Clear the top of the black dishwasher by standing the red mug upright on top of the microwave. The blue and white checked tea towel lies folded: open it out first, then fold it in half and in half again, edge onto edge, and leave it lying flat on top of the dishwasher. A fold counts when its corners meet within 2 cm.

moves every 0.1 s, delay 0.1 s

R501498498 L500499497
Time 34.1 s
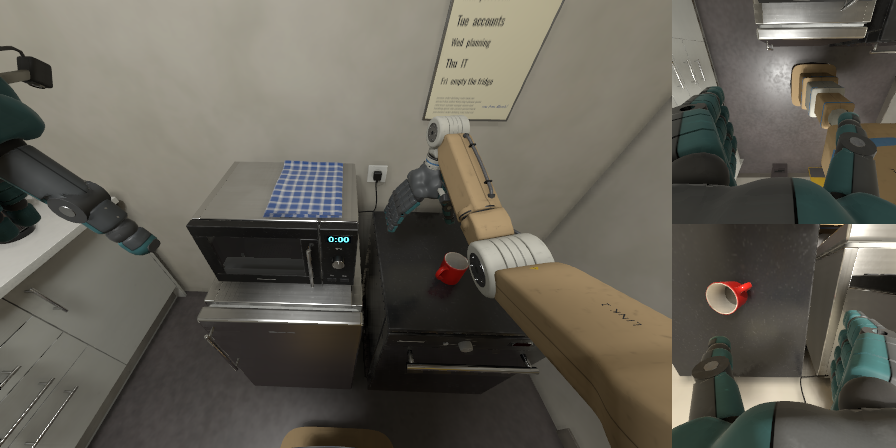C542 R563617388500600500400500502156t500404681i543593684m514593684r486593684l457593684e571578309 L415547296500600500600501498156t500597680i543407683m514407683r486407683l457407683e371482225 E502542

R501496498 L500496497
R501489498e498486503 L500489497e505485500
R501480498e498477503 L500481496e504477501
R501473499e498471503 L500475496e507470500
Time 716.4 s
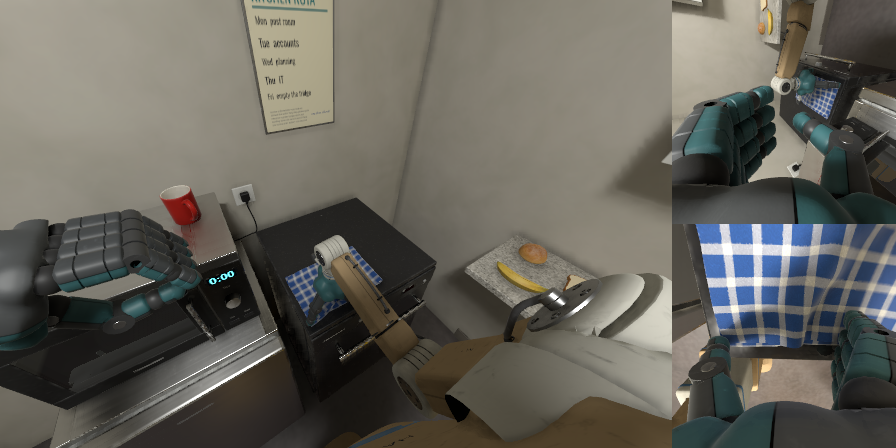C539 R496675358502600506581494559156t500403680i543593683m514593683r486593683l457593683e542625288 L438566301568551553463586465026t500527680i543476683m514476683r486476683l457476683e381598219 E469539

hold
hold
hold
hold
R501497499
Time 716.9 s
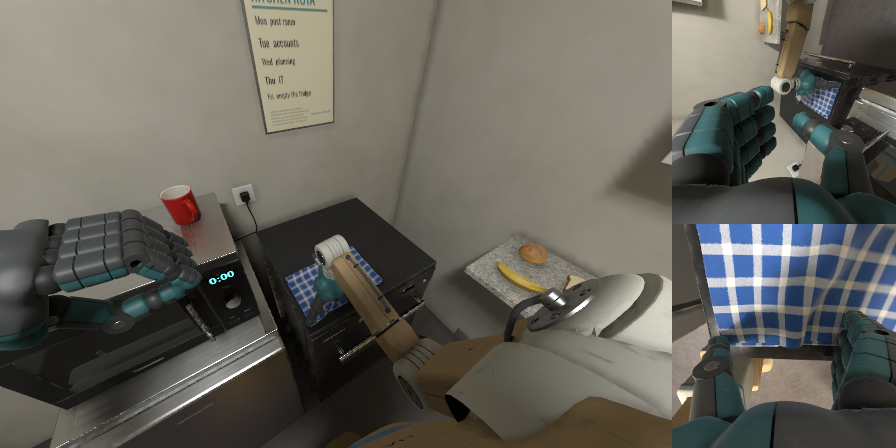C539 R496675358502600506581495559156t500403680i543593683m514593683r486593683l457593683e542625288 L438566301568551552463586465026t500527680i543476683m514476683r486476683l457476683e381598220 E469539

R501493499
R501490500
R501489499
R503489498
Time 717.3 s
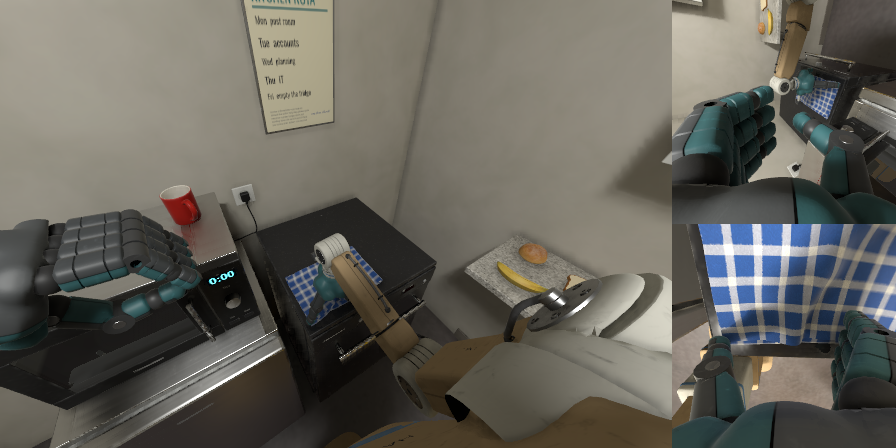C539 R496673358503600506581494559156t500404681i543593683m514593683r486593683l457593683e542625288 L438566301568551552463586465026t500527680i543476683m514476683r486476683l457476683e381598219 E469539

R505489497
R508490496
R509492496
R506495497
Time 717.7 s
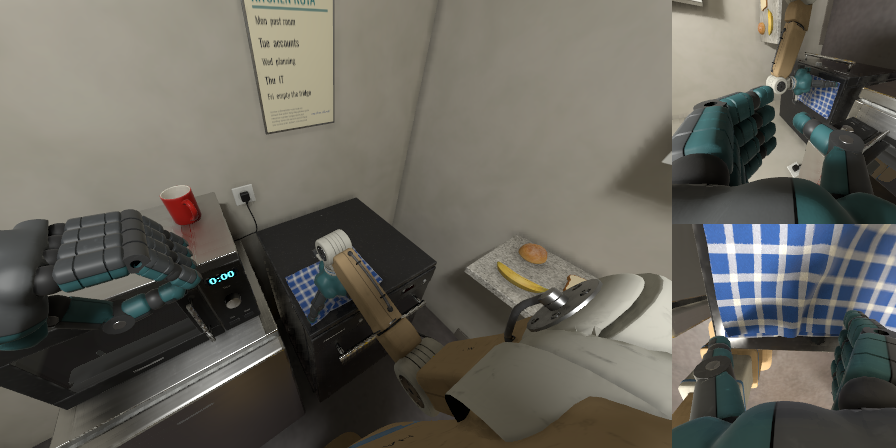C539 R498669357503600507581494559156t500404681i543593683m514593683r486593683l457593683e544625288 L438566301568551552463586465026t500527680i543476683m514476683r486476683l457476683e381598219 E469539

hold
hold
hold
R496496503500493500500
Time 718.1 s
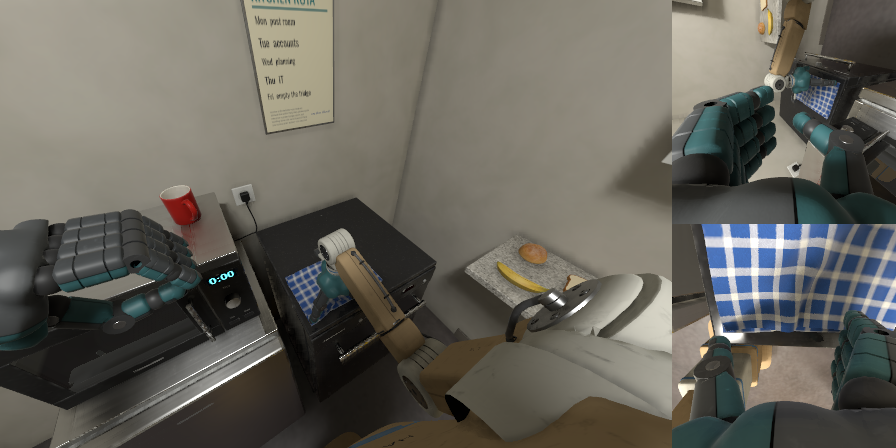C539 R499668357503600506581494559156t500404681i543593683m514593683r486593683l457593683e545625288 L438566301568551552463586465026t500527680i543476683m514476683r486476683l457476683e381598219 E469539

R491493507499485501500
R489491508499482501500
R489492508500482501500
R489493507500482501500
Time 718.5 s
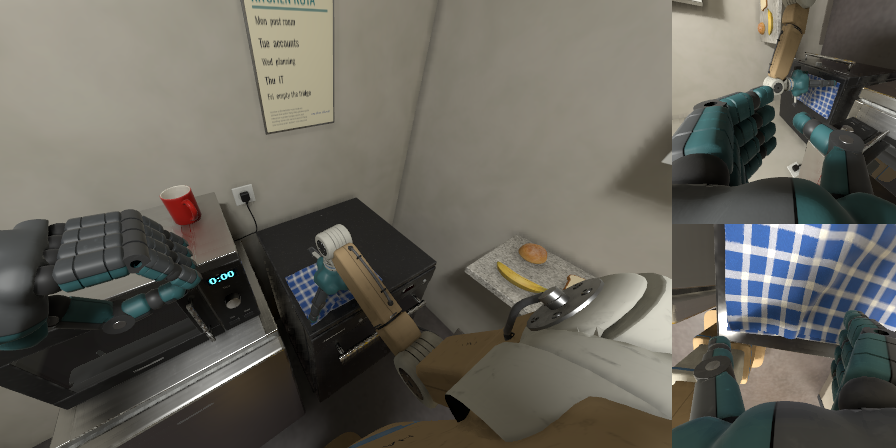C539 R496666359501600506569495572156t500404681i543593683m514593683r486593683l457593683e543624292 L438566301568551553463586465026t500527680i543476683m514476683r486476683l457476683e381598219 E469539

R490494506500482501500
R490495505500482501500
R490495505500482501500
R489496505499483500500
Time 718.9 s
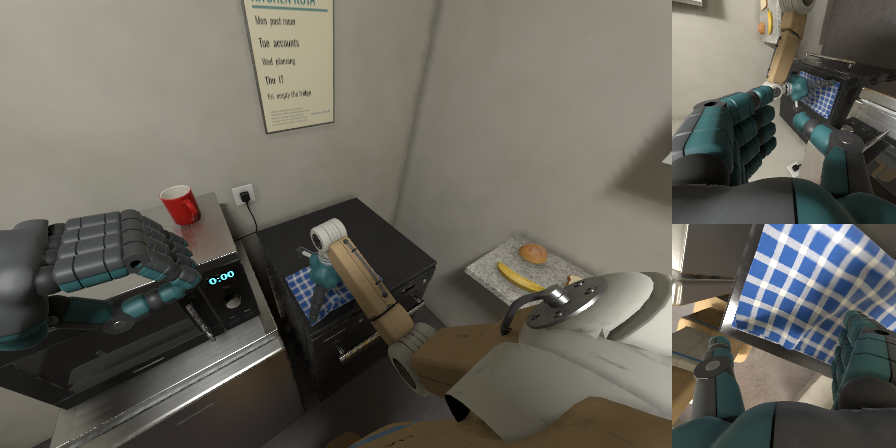C539 R491664362499600505547496588156t500404681i543593683m514593683r486593683l457593683e541622295 L438566301568551553463586465026t500527680i543476683m514476683r486476683l457476683e381598219 E469539

R490496505499483499500
R490496504499482499500
R490496504499482500500
R490497503499483500500
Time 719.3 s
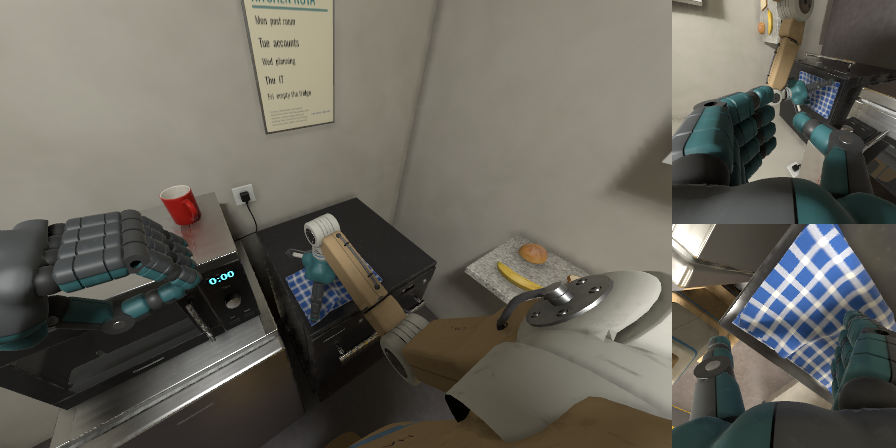C539 R486663365499600503522497598156t500404681i543593683m514593683r486593683l457593683e537620299 L438566301568551553463586465026t500527680i543476683m514476683r486476683l457476683e381598219 E469539

R490497503499483499500
R490497503499483499500
R490497503499482500500
R491498501499483500500
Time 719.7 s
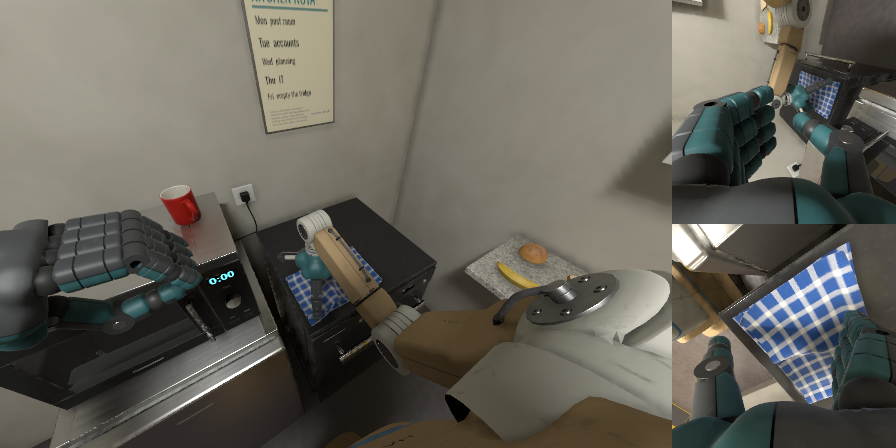C539 R482663366499600501495499600156t500404681i543593683m514593683r486593683l457593683e532618302 L438566301568551553463586465026t500527680i543476683m514476683r486476683l457476683e381598219 E469539

R492498501500486499500
R495498500500491500500
hold
hold
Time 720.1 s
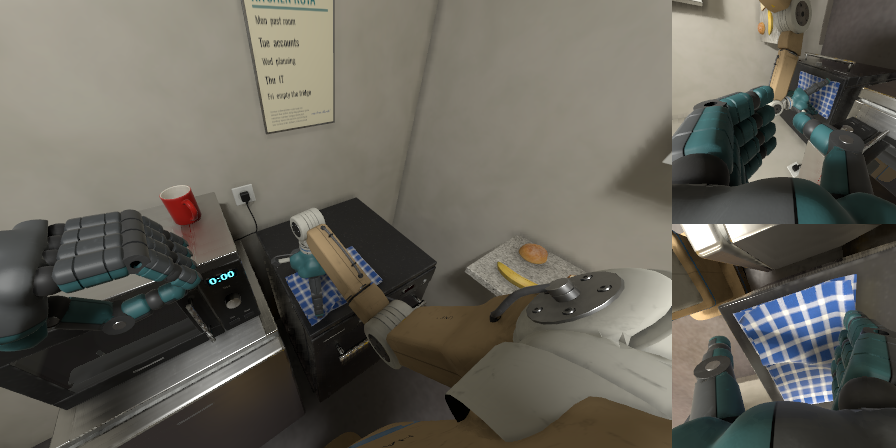C539 R478662367500600500474500597156t500404681i543593683m514593683r486593683l457593683e529616304 L438566301568551553463586465026t500527680i543476683m514476683r486476683l457476683e381598219 E469539

hold
hold
R502500497500503500500t500502500i500497500m500497500r500497500l500497500
R502501494501505500500t500508500i500491500m500491500r500491500l500491500
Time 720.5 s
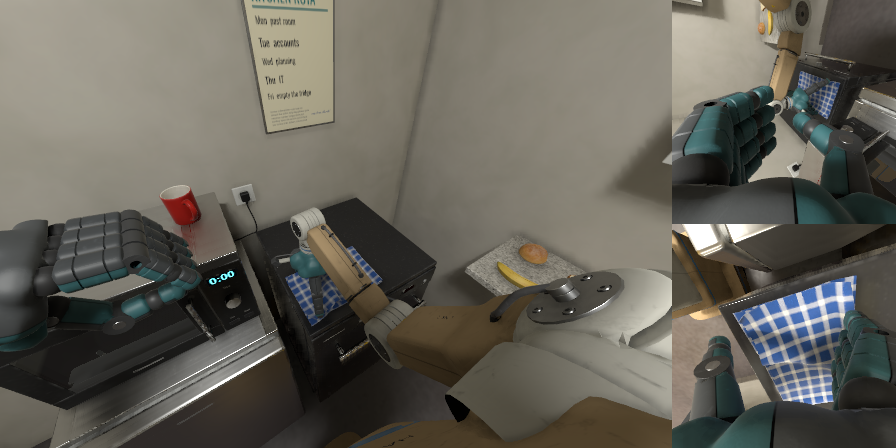C539 R478662367500600500474500597156t500404681i543593683m514593683r486593683l457593683e529616304 L438566301568551553463586465026t500527680i543476683m514476683r486476683l457476683e381598219 E469539

R502501492501506500500t500511499i500488500m500488500r500488500l500488500
R502501492500506500500t500510499i500488500m500488500r500488500l500488500
R502501493500506500500t500509499i500488500m500488500r500488500l500488500
R502501493500506500500t500510499i500488500m500488500r500488500l500488500
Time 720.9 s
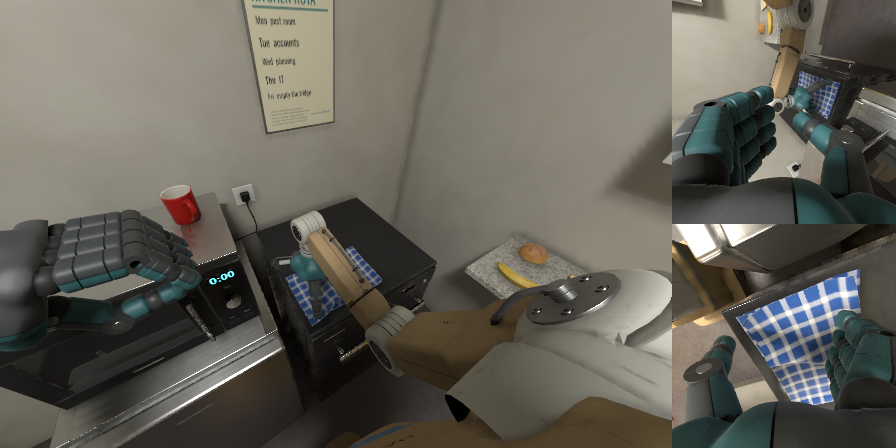C539 R479663365500600500482499598142t500414681i543581684m514581684r486581684l457581684e530618301 L438566301568551552463586465026t500527680i543476683m514476683r486476683l457476683e381598219 E469539

R502501493500506500500t500511500i500489500m500489500r500489500l500489500
R503501493500506500500t500511500i500489500m500489500r500489500l500489500
R503501493500505500500t500511500i500489500m500489500r500489500l500489500
R502501493500505500500t500511500i500489500m500489500r500489500l500489500
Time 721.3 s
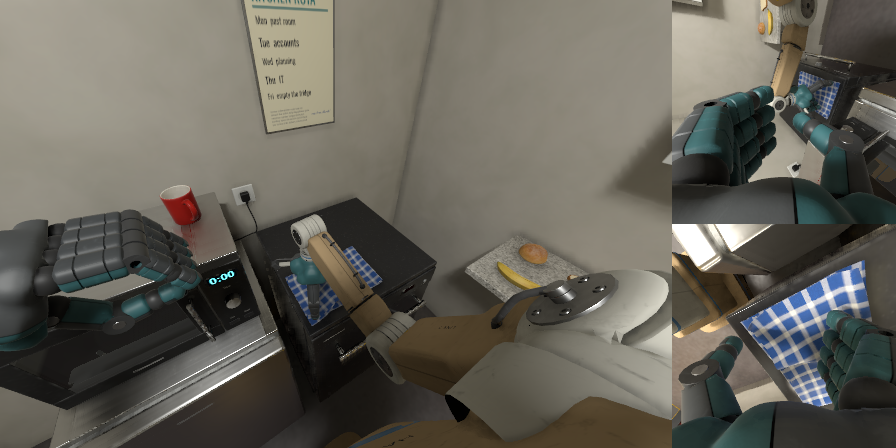C539 R479664362500600501491499600117t500425681i543568684m514568684r486568684l457568684e530619298 L438566301568551552463586465026t500527680i543476683m514476683r486476683l457476683e381598219 E469539

R502501493501506500500t500511500i500489500m500489500r500489500l500489500
R502501493501506500500t500511500i500489500m500489500r500489500l500489500
R502502493500506500500t500511500i500488500m500488500r500488500l500488500
R502501493500506500500t500511500i500488500m500488500r500488500l500488500
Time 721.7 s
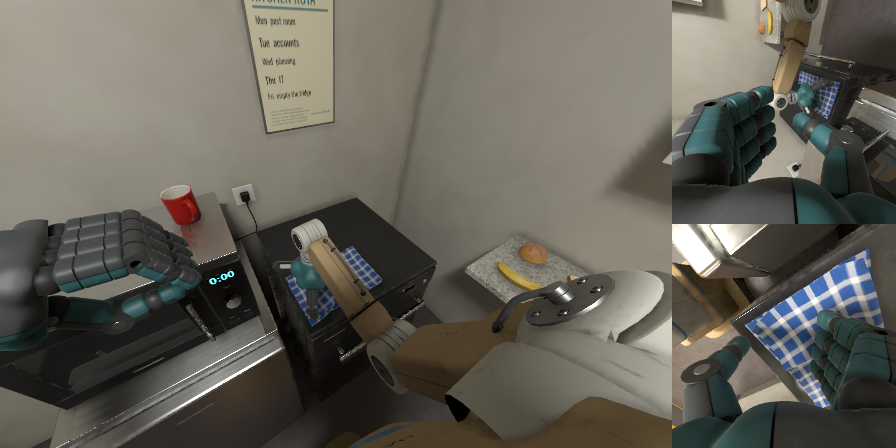C539 R480665359500600502500498600093t500436681i543554684m514554684r486554684l457554684e530621295 L438566301568551552463586465026t500527680i543476683m514476683r486476683l457476683e381598219 E469539

R502501493500506500500t500511500i500488500m500488500r500488500l500488500
R503501493500506500500t500511500i500488500m500488500r500488500l500488500
R503501493500505500500t500511500i500487500m500487500r500487500l500487500
R502501493500505500500t500512500i500487500m500487500r500487500l500487500
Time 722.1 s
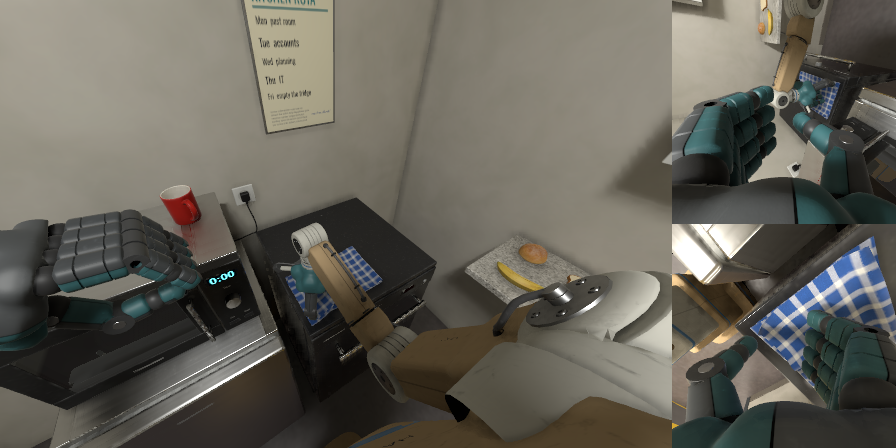C539 R481666357500600502509498600067t500447681i543540684m514540684r486540684l457540684e530622292 L438566301568551552463586465026t500527680i543476683m514476683r486476683l457476683e381598219 E469539

Rt500512500i500494500m500494500r500494500l500494500
Rt500512500i500494500m500494500r500494500l500494500
Rt500513500
Rt500505500i500499500m500499500r500499500l500499500
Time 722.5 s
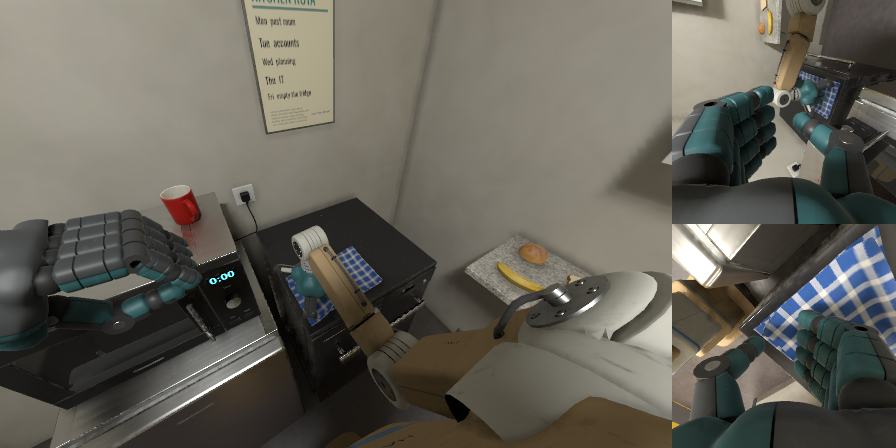C539 R481667355500600502514498599044t500459681i543529684m514529684r486529684l457529684e530623290 L438566301568551553463586465026t500527680i543476683m514476683r486476683l457476683e381598219 E469539

Rt500506498i500496499m500496499r500496499l500496499
Rt500504500i500499500m500499500r500499500l500499500
Rt500504499i500499500m500499500r500499500l500499500
Rt500508498i500497499m500497499r500497499l500497499
R501500499t500504500i500500499m500500499r500500499l500500499
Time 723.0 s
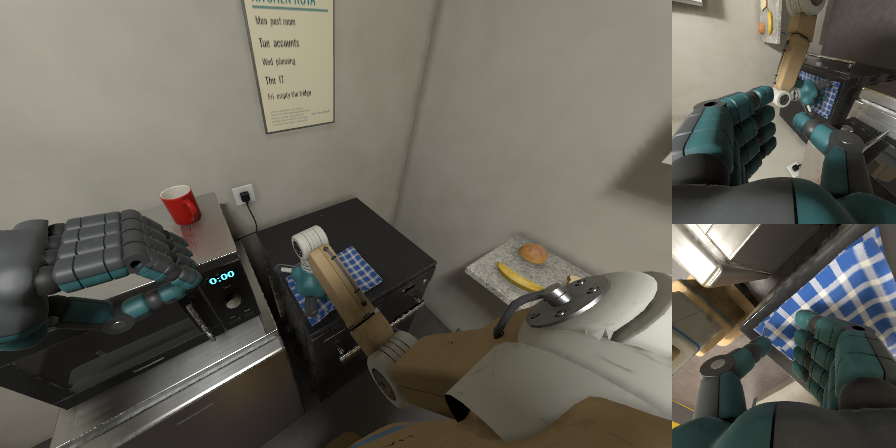C539 R481667355500600502514498599032t500468680i543526684m514526684r486526684l457526684e530623290 L438566301568551553463586465026t500527680i543476683m514476683r486476683l457476683e381598219 E469539

R501504499t500504499i500498499m500498499r500498499l500498499
R501508498t500500501i500501501m500501501r500501501l500501501
R501510498t500501500i500500501m500500501r500500501l500500501
R501509497t500500501i500501501m500501501r500501501l500501501
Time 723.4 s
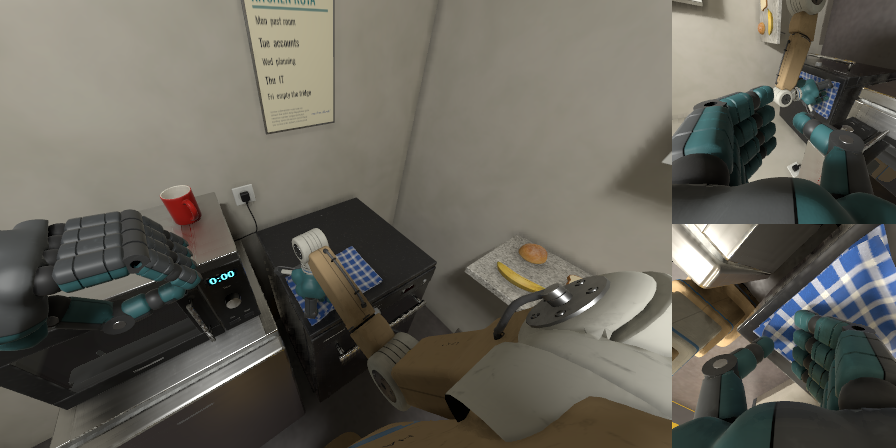C539 R481670355500600501514499599028t500471680i543525683m514525683r486525683l457525683e530623290 L438566301568551553463586465026t500527680i543476683m514476683r486476683l457476683e381598219 E469539

R501507496
R501505496
R500504495
R499504495
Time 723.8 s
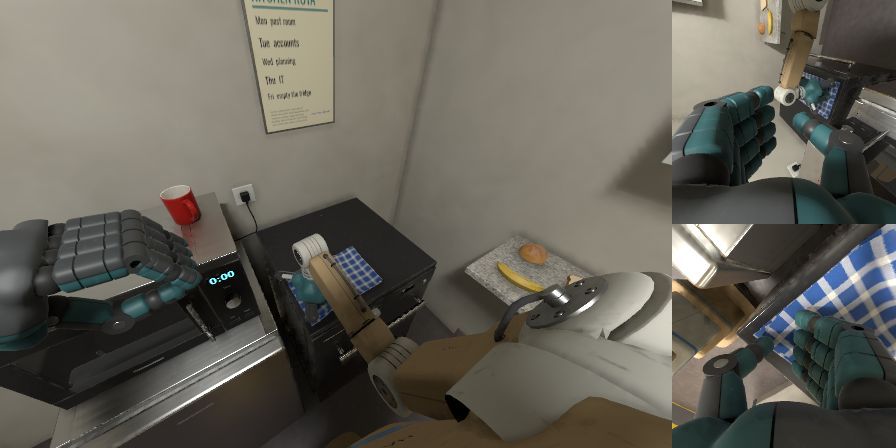C539 R481673354500600502514498599028t500471680i543525684m514525684r486525684l457525684e530624288 L438566301568551553463586465026t500527680i543476683m514476683r486476683l457476683e381598219 E469539

R499504496
R500503497
R501503498
R501503498
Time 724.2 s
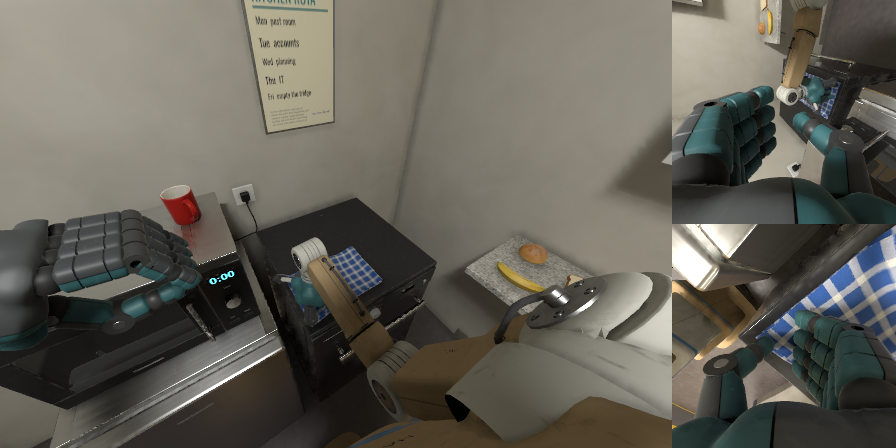C539 R480675353500600502514498599028t500472681i543525684m514525684r486525684l457525684e529624286 L438566301568551553463586465026t500527680i543476683m514476683r486476683l457476683e381598219 E469539

Rt500499500i500501500l500501500
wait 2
R502503499t500501500i500499500m500499500r500499500l500499500
R502503500t500505499i500497499m500497499r500497499l500497499
R502502501t500511497i500495499m500495499r500495499l500495499
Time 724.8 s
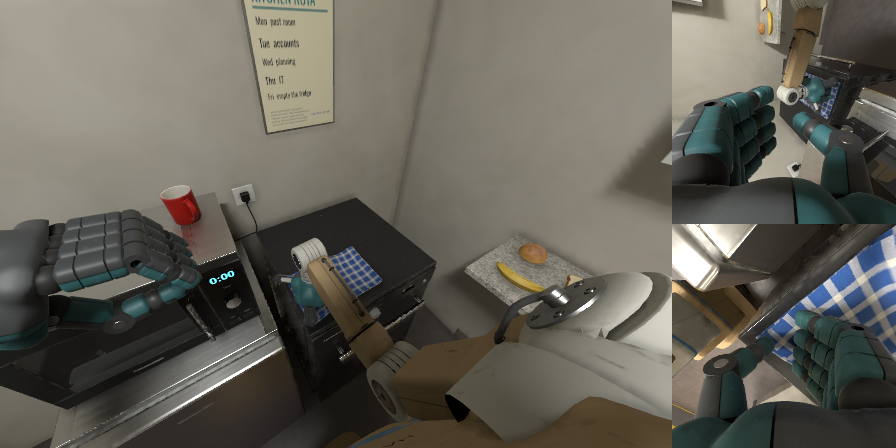C539 R480675353500600502514498599027t500472680i543525684m514525684r486525684l457525684e529624286 L438566301568551553463586465026t500527680i543476683m514476683r486476683l457476683e381598220 E469539

R502502502t500516494i500493498m500493498r500493498l500493498
R502502501t500514495i500493498m500493498r500493498l500493498
Rt500509497i500495499m500495499r500495499l500495499
Rt500503500
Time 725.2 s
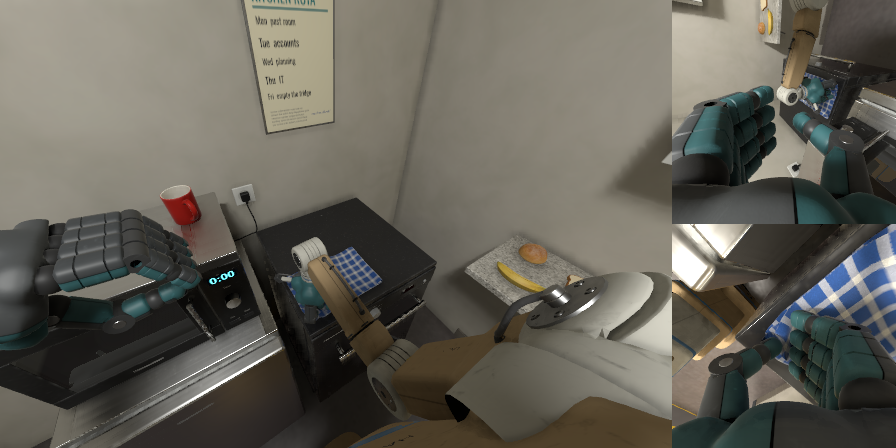C539 R480676354500600502514498599008t500485676i543519682m514519682r486519682l457519682e530624287 L438566301568551552463586465026t500527680i543476683m514476683r486476683l457476683e381598219 E469539

Rt500499502i500499501m500499501r500499501l500499501
Rt500496503i500500501m500500501r500500501l500500501
Rt500496503i500501501m500501501r500501501l500501501
Rt500496502
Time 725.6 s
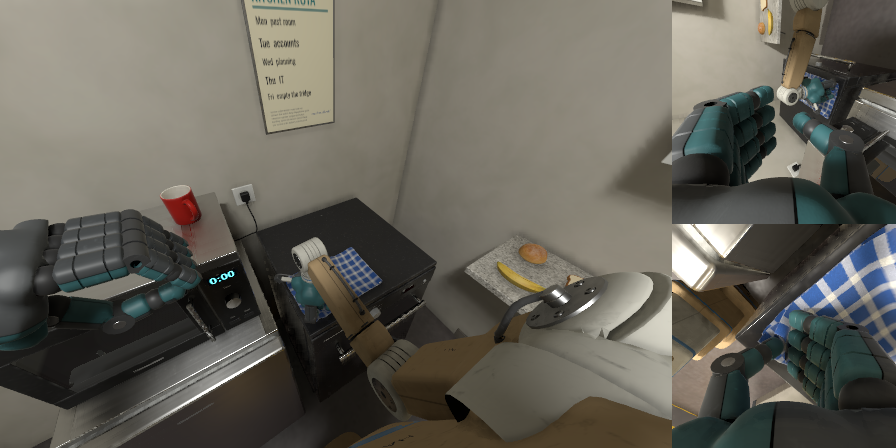C539 R480676354500600502514498599006t500485677i543517682m514517682r486517682l457517682e530624287 L438566301568551553463586465026t500527680i543476683m514476683r486476683l457476683e381598220 E469539

R502501498500501500500t500496502
hold
Rt500496502
hold
Rt500496502i500501501m500501501r500501501l500501501
R501502498t500494502i500502501m500502501r500502501l500502501
R501502497t500492502i500504501m500504501r500504501l500504501
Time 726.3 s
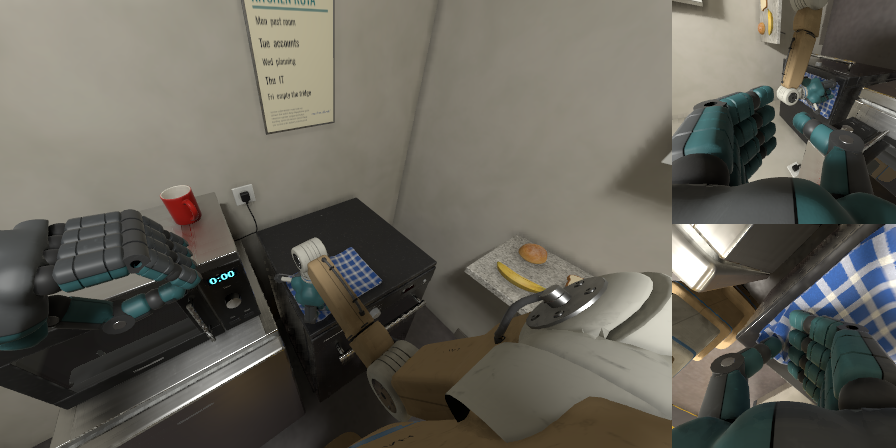C539 R480675354500600502514498599009t500483679i543518683m514518683r486518683l457518683e529624286 L438566301568551553463586465026t500527680i543476683m514476683r486476683l457476683e381598220 E469539

Rt500490501i500506500m500506500r500506500l500506500
R502502497t500491501i500504500m500504500r500504500l500504500
R502502496t500488501i500507500m500505500r500505500l500507500
Rt500488502i500506501l500506501
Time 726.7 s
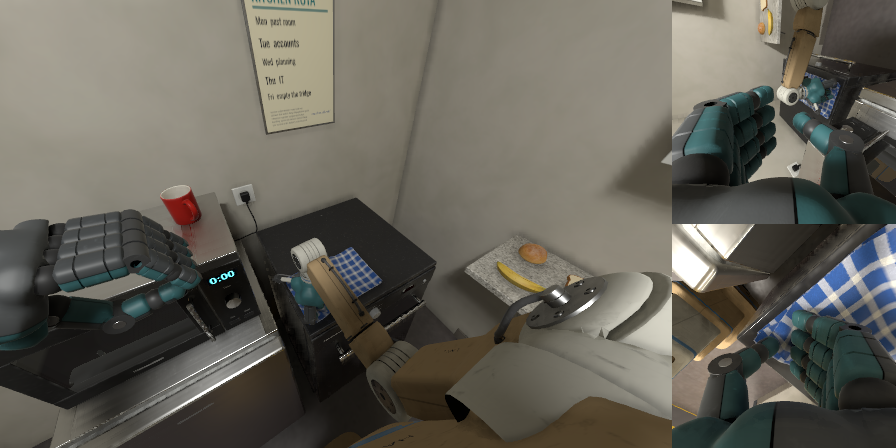C539 R480675353500600502514498599017t500479679i543522683m514522683r486522683l457522683e529624286 L438566301568551553463586465026t500527680i543476683m514476683r486476683l457476683e381598220 E469539

Rt500488502i500506501l500506501
Rt500490502
Rt500491502
Rt500492502
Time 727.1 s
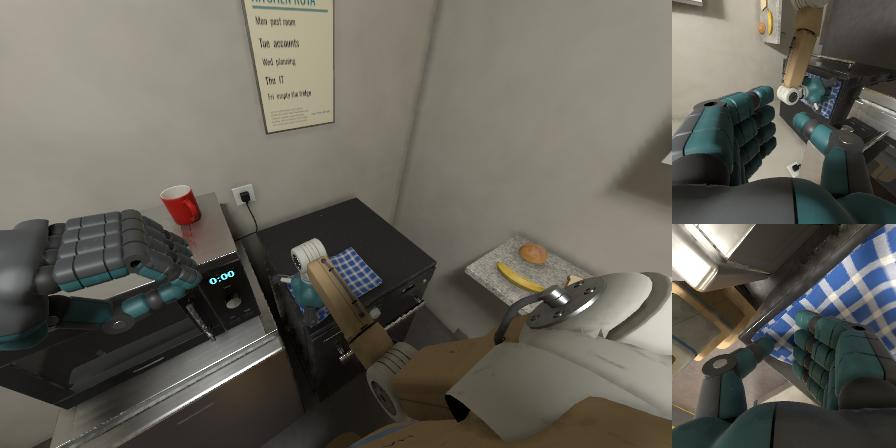C539 R480675353500600502514498599029t500471680i543526683m514526683r486526683l457526683e529624286 L438566301568551553463586465026t500527680i543476683m514476683r486476683l457476683e381598220 E469539

Rt500497501i500501500l500501500
Rt500502500i500499500m500499500r500499500l500499500
Rt500505499i500498500m500498500r500498500l500498500
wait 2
Rt500502500i500499500m500499500r500499500l500499500
Rt500500501
R501501499t500499501
R501498499
R502494498t500498501
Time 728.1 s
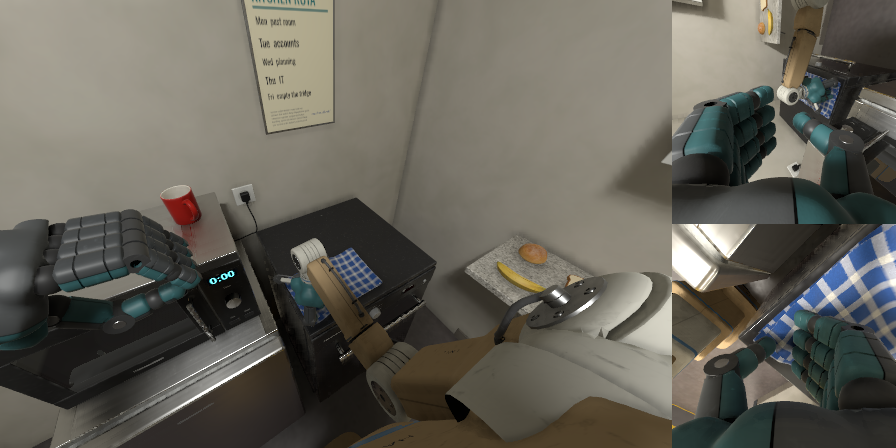C539 R480675353501600502514498599024t500474679i543524683m514524683r486524683l457524683e529624286 L438566301568551553463586465026t500527680i543476683m514476683r486476683l457476683e381598220 E469539

R502491499
R501490500
R501488501t500498500i500502500m500502500r500502500l500502500
R503486504
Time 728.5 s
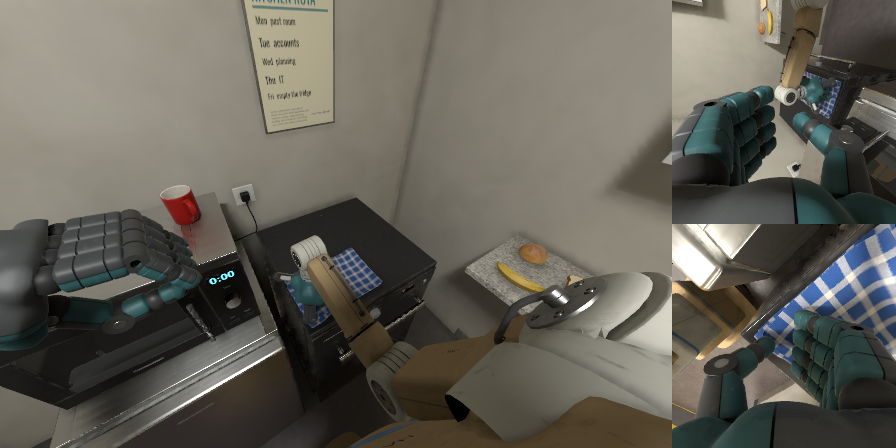C539 R480672352500600502514498599025t500473680i543524683m514524683r486524683l457524683e529624286 L438566301568551553463586465026t500527680i543476683m514476683r486476683l457476683e381598219 E469539

R504485508t500498500
R505486512
R505489512
R505493509
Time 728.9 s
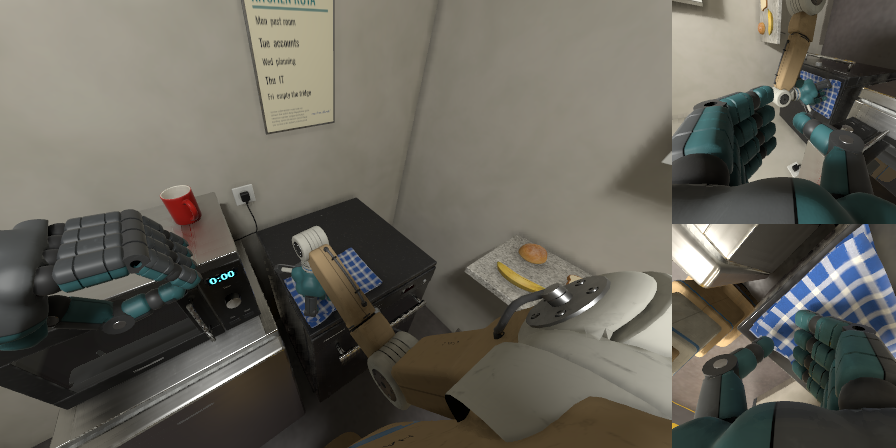C539 R481667356500600502514498599028t500471680i543526683m514526683r486526683l457526683e530623290 L438566301568551553463586465026t500527680i543476683m514476683r486476683l457476683e381598219 E469539

R503496503
R502497500
R501498499
hold
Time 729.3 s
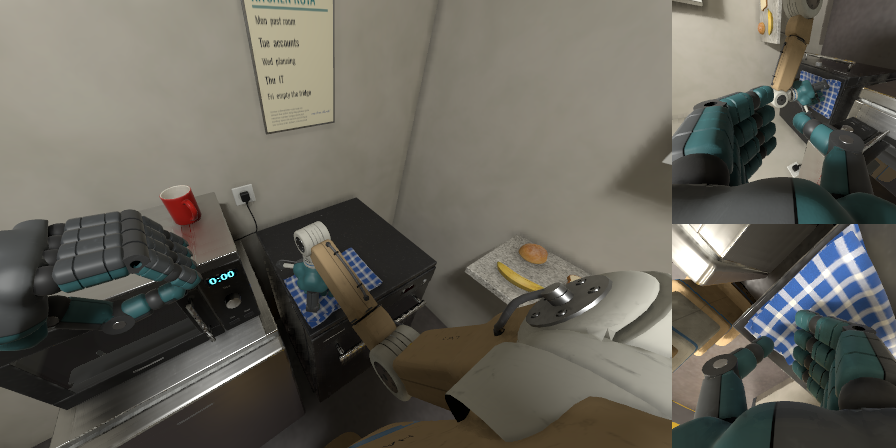C539 R482665358500600502514498599029t500471680i543526683m514526683r486526683l457526683e531622293 L438566301568551553463586465026t500527680i543476683m514476683r486476683l457476683e381598219 E469539

R502499500500502500500t500495500i500505500m500505500r500505500l500505500
R506500502501507500500t500489500i500511500m500511500r500511500l500511500
R510500503501512500500t500484500i500515500m500515500r500515500l500515500
R511500503501514501500t500481500i500518500m500518500r500518500l500518500
R511500503501515501500t500480500i500518500m500518500r500518500l500518500
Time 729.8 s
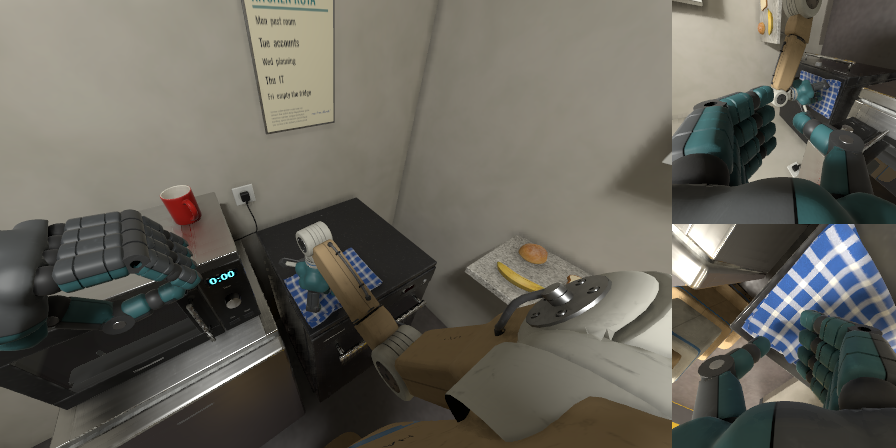C539 R484666359501600503524497597046t500463680i543535683m514535683r486535683l457535683e533622293 L438566301568551552463586465026t500527680i543476683m514476683r486476683l457476683e381598219 E469539

R511500502502515500500t500479500i500519500m500519500r500519500l500519500
R510499501502515500500t500479500i500518500m500518500r500518500l500518500
R509499500501514500500t500479500i500519500m500518500r500518500l500518500
R509500499501513500500t500483500i500514500m500514500r500514500l500514500
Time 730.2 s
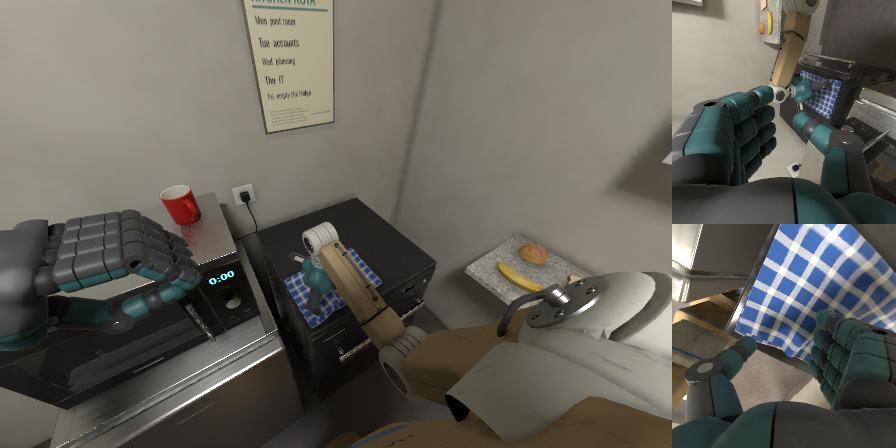C539 R488666360501600505545495589089t500442681i543557684m514557684r486557684l457557684e536623293 L438566301568551552463586465026t500527680i543476683m514476683r486476683l457476683e381598219 E469539

R509500499500513500500
R509499498500512500500
R509499496500512500500
R509499495500512500500
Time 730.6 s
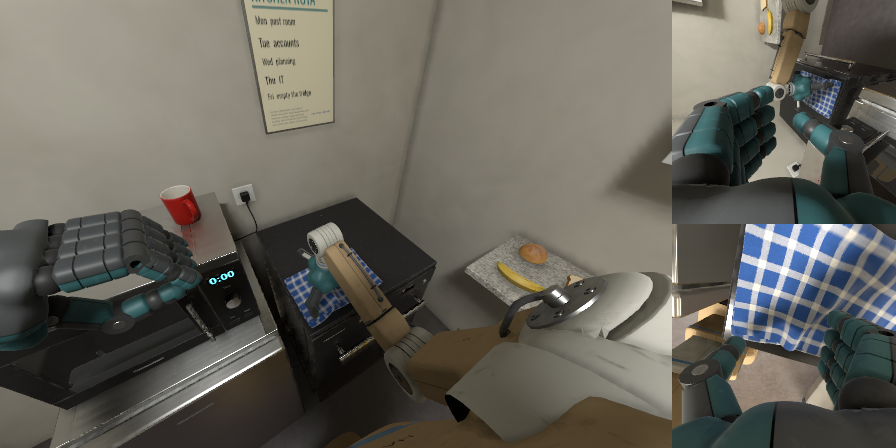C539 R492667360502600505562495579118t500427681i543571684m514571684r486571684l457571684e539623293 L438566301568551552463586465026t500527680i543476683m514476683r486476683l457476683e381598219 E469539

R510499494500512500500
R510499493500512500500
R509500492500512500500
R507499494500510500500
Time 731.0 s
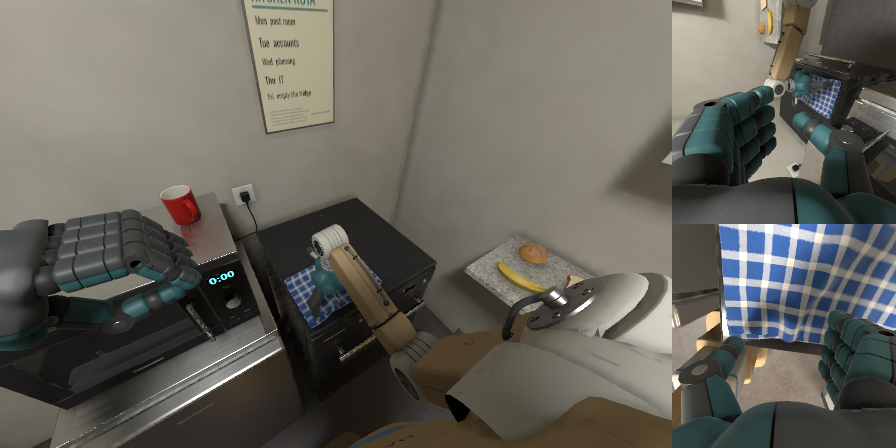C539 R495667358502600505575495566119t500426681i543571684m514571684r486571684l457571684e542624291 L438566301568551552463586465026t500527680i543476683m514476683r486476683l457476683e381598219 E469539

R504499497
hold
R501499499
hold
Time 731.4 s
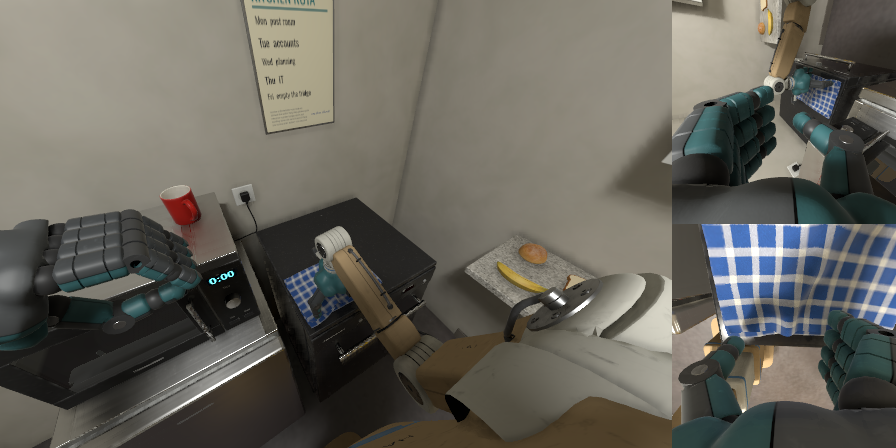C539 R497667357503600505581495559119t500426681i543571684m514571684r486571684l457571684e543625289 L438566301568551552463586465026t500527680i543476683m514476683r486476683l457476683e381598219 E469539

hold
R500498501500499500500t500498500i500502500m500502500r500502500l500502500
R499499504500498500500t500492500i500508500m500508500r500508500l500508500
R499499505500497500500t500487500i500513500m500513500r500513500l500513500
R499499505499497501500t500486500
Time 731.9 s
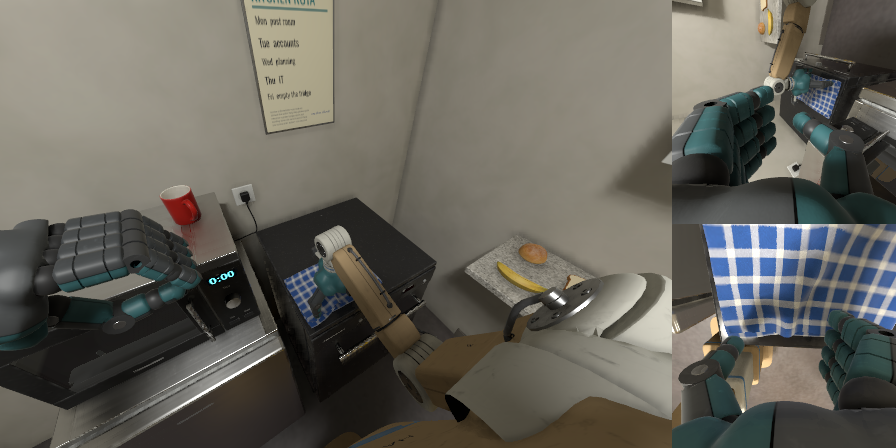C539 R497667357503600505580495560123t500424681i543573684m514573684r486573684l457573684e543625290 L438566301568551553463586465026t500527680i543476683m514476683r486476683l457476683e381598219 E469539

R499498505499497501500i500509500m500509500r500509500l500509500
R500498505t500492500i500507500m500507500r500507500l500507500
R499499504500497500500
R499499504500497501500
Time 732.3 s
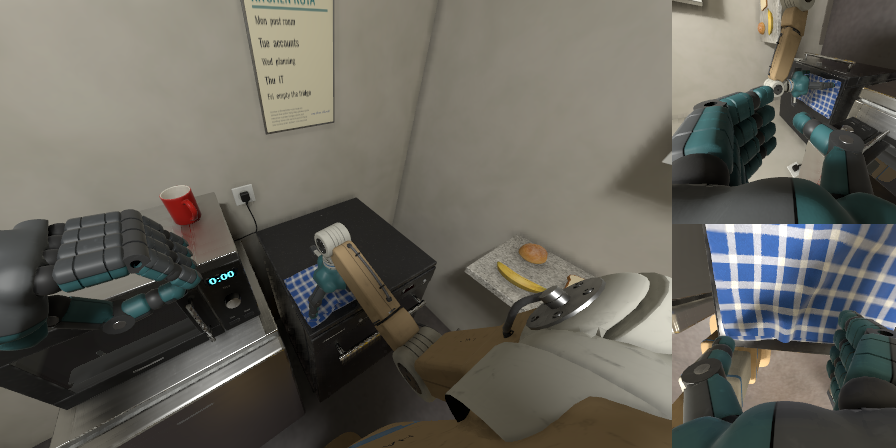C539 R496667360502600503577496563150t500410681i543587684m514587684r486587684l457587684e543623293 L438566301568551553463586465026t500527680i543476683m514476683r486476683l457476683e381598219 E469539

R499499504499497501500t500499500
R499499505499496500500
R499499505500496500500
R499500505500496501500
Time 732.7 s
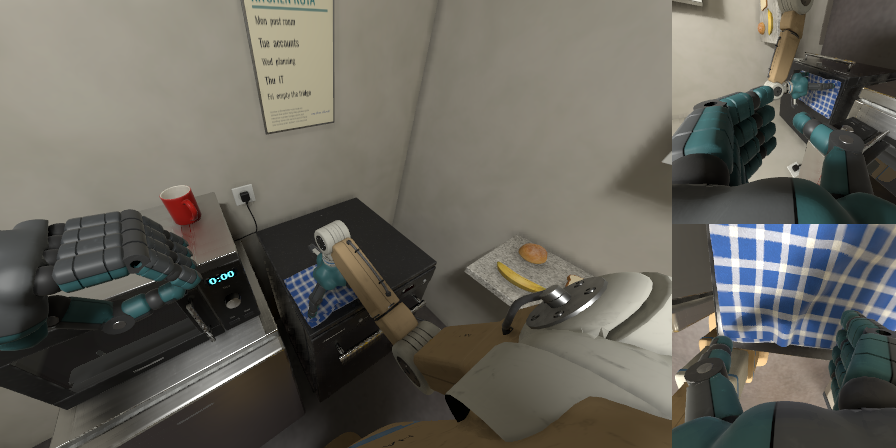C539 R495667362502600502574497567156t500408681i543589684m514589684r486589684l457589684e543622296 L438566301568551553463586465026t500527680i543476683m514476683r486476683l457476683e381598219 E469539

R499500504499496501500
R499500504499495501500
R499500504499495501500
R500501503499495501500
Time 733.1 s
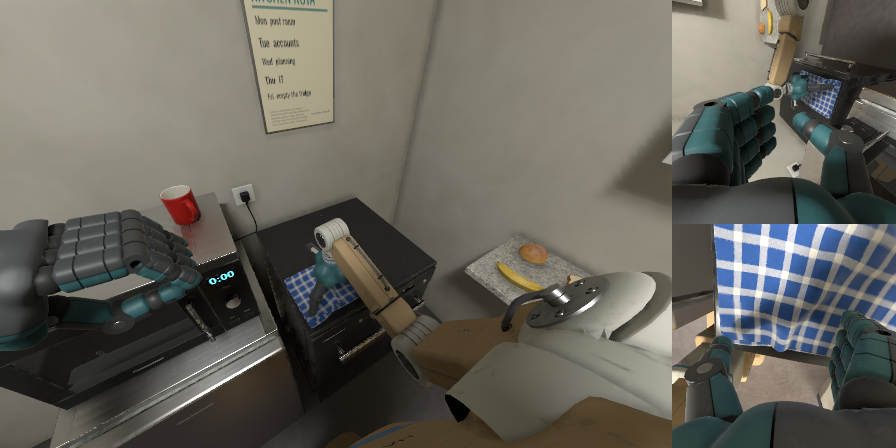C539 R495668364500600501569499572156t500408681i543589684m514589684r486589684l457589684e543621299 L438566301568551553463586465026t500527680i543476683m514476683r486476683l457476683e381598219 E469539

R500502502500495500500
R500504501500496500500
R499506501
R500508500
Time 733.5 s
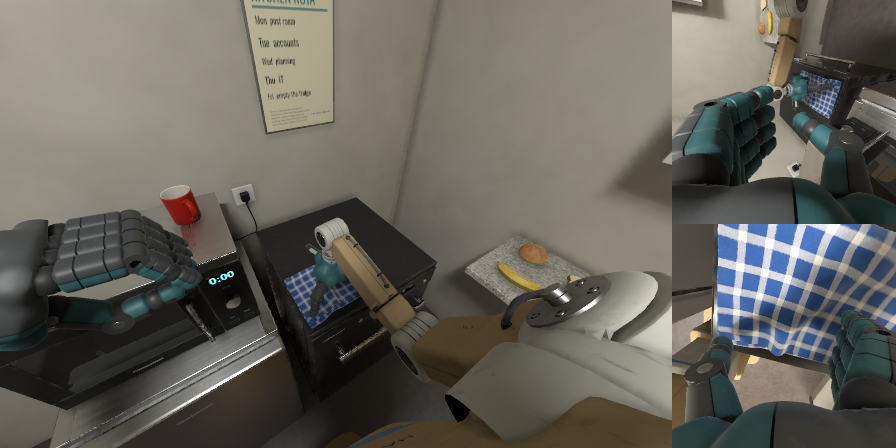C539 R494670366500600500564500577156t500408681i543589684m514589684r486589684l457589684e543621300 L438566301568551553463586465026t500527680i543476683m514476683r486476683l457476683e381598219 E469539

R500508499
R500506499
R501505499
R501504499
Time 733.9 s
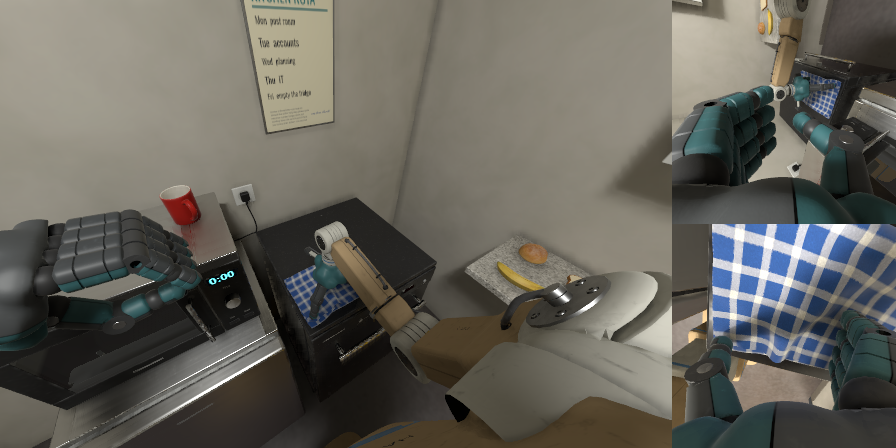C539 R494673366500600500564500577156t500408681i543589684m514589684r486589684l457589684e542621299 L438566301568551553463586465026t500527680i543476683m514476683r486476683l457476683e381598219 E469539

R501504499
R500504499
hold
Rt500499500i500501500m500501500r500501500l500501500
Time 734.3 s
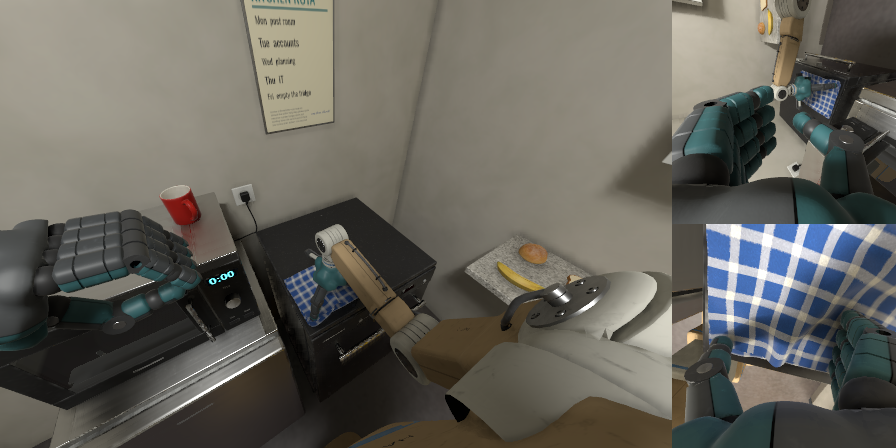C539 R494676366500600500564500577156t500407681i543589684m514589684r486589684l457589684e542621299 L438566301568551553463586465026t500527680i543476683m514476683r486476683l457476683e381598219 E469539

hold
R500501498t500497500i500503500m500503500r500502500l500503500
hold
R500501497t500496500i500504500m500504500r500503500l500504500
R500501497
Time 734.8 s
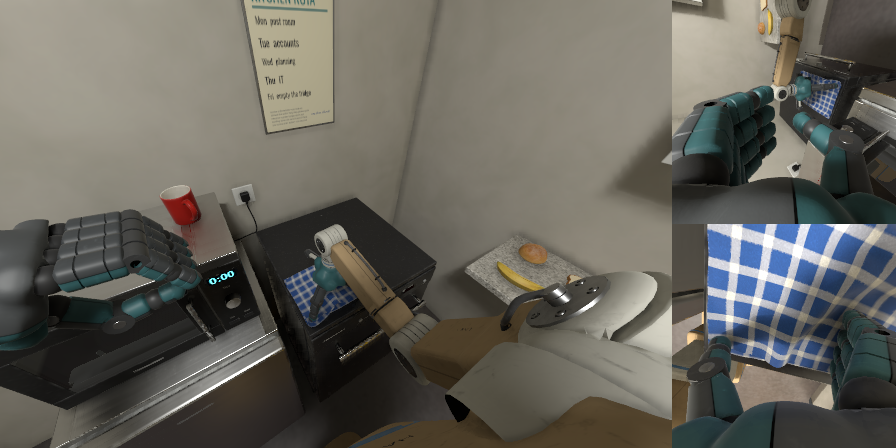C539 R494676366500600500564500577156t500405680i543592684m514592684r486592684l457592684e542621299 L438566301568551552463586465026t500527680i543476683m514476683r486476683l457476683e381598219 E469539

R500501497
hold
hold
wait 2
R501497498m500499500
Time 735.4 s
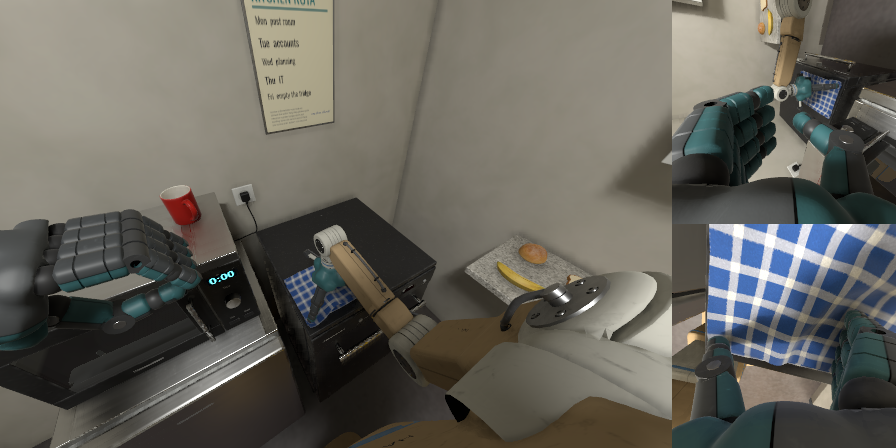C539 R493676366500600500564500577156t500403680i543594684m514594684r486594684l457594684e542621299 L438566301568551553463586465026t500527680i543476683m514476683r486476683l457476683e381598219 E469539

R501492498t500501500i500499500r500499500l500499500
R501489498
R502487498501501500500
R505487493502502500500
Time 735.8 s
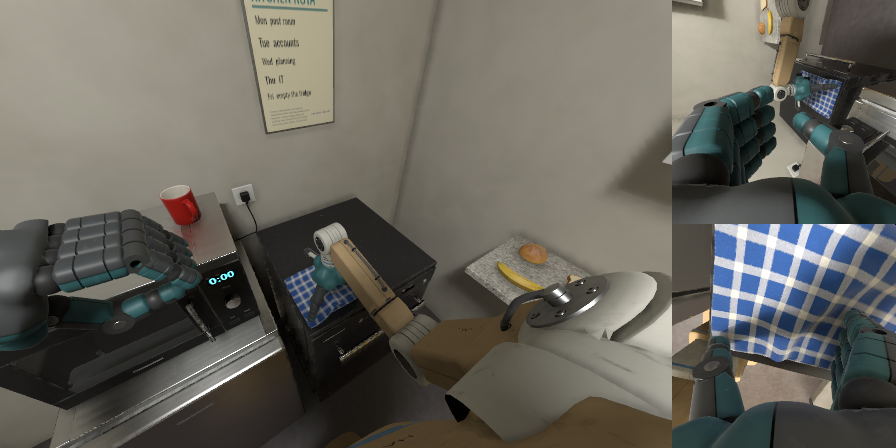C539 R493673365500600500564500577156t500404680i543593684m514593684r486593684l457593684e542621298 L438566301568551552463586465026t500527680i543476683m514476683r486476683l457476683e381598219 E469539

R508487488502503500500
R509490485502503500500
R509493487501502499500
R506496492
